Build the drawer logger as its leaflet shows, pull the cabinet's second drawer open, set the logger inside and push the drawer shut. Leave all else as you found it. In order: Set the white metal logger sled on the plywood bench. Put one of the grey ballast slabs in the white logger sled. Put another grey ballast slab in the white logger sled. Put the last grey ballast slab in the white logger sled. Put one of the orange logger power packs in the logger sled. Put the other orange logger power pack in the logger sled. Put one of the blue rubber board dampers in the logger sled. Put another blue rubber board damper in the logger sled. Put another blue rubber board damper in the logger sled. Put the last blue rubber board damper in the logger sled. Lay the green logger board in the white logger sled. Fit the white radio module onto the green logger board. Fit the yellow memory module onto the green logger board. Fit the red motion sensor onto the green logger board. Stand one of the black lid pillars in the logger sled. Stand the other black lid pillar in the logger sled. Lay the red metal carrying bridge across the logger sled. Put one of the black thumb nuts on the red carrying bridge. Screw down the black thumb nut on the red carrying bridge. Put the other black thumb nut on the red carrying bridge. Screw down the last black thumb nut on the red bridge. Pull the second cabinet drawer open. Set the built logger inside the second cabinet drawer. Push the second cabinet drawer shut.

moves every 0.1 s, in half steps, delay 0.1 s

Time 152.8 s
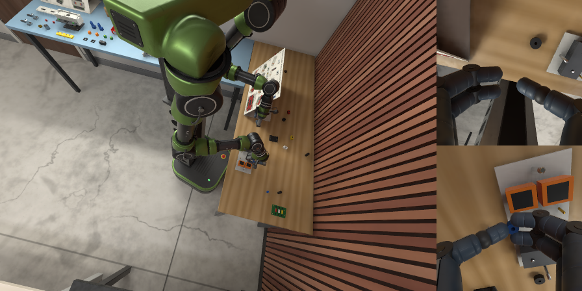C566 R585754338499600499407499536001t500491629i512510631m488508630e485688329 L587730395500599510488510401016t500517630i512484630m488484630e515677452

hold
R501502509502494499500
R499500503
hold
hold
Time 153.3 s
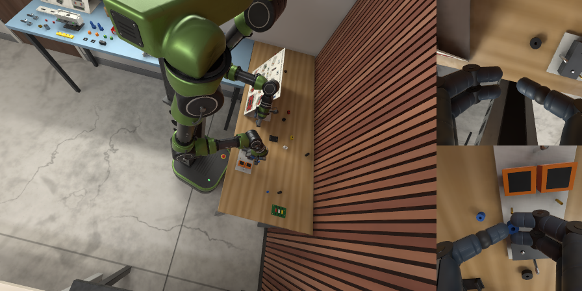C566 R585754342500600500404500527001t500491629i512510631m488508630e485688328 L587730395500599510488510401016t500517630i512484630m488484630e515677452

R499514498504500507500
R499528498507500512500
R501538497507500512500
R500536500
R500526500
hold
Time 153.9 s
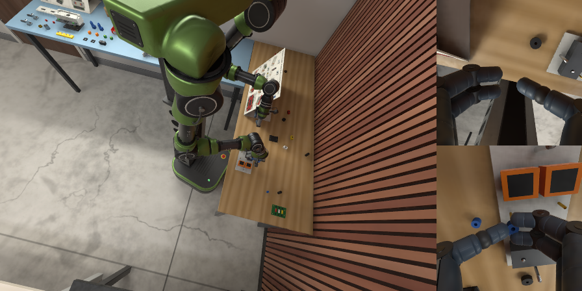C566 R585760342494600504404493527001t500491629i512510631m488508630e488689330 L587730395500599510488510401016t500517630i512484630m488484630e515677452

hold
hold
hold
R499498498498500501500
hold
hold
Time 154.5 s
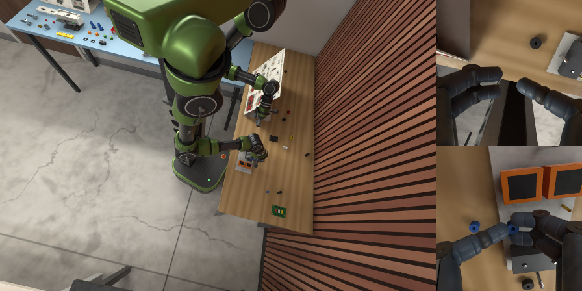C566 R585761342494600503404493527001t500491629i512510631m488508630e488689330 L587730395500599510488510401016t500517630i512484630m488484630e515677452

hold
R500504500
R500508500
R498510501
R498510501
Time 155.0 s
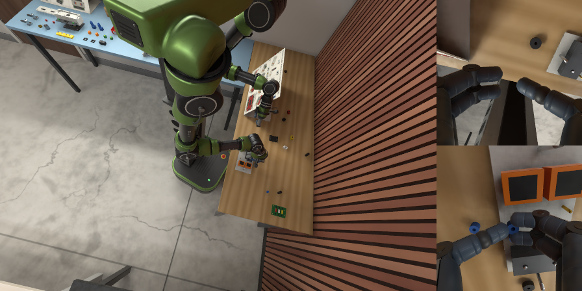C566 R585762342494600503404493527001t500491629i512510631m488508630e489689330 L587730395500599510488510401016t500517630i512484630m488484630e515677452

hold
hold
hold
hold
R500506500
R500514500
